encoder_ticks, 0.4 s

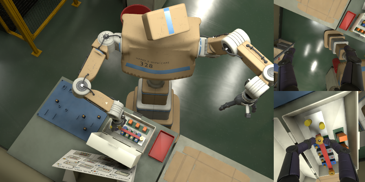R joints 89 25 -109 99 -72 -4 28, 372 -205 108, 0 0 -100, -71 70 0, 16, tips 0 -17 145, 0 16 145. L joints 155 3 141 70 85 76 -42, 378 374 517, 0 0 -100, 0 -100 0, 126, tips 0 75 146, 0 -74 147. Torso joints 650. Base. Camera 882 -37 1718, -43 -5 -90, -8 100 -1
3063,2332,813,3171,1234,2006,2364,16,0,-17,145,0,16,145,3812,2078,3656,2842,3011,2917,1569,126,0,75,146,0,-74,147,650,0,0,2048

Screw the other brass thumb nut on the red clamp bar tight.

3061,2333,816,3171,1233,2006,2627,2,0,12,130,0,-25,120,3811,2075,3650,2843,3014,2912,1566,126,0,75,146,0,-74,147,651,0,0,2048
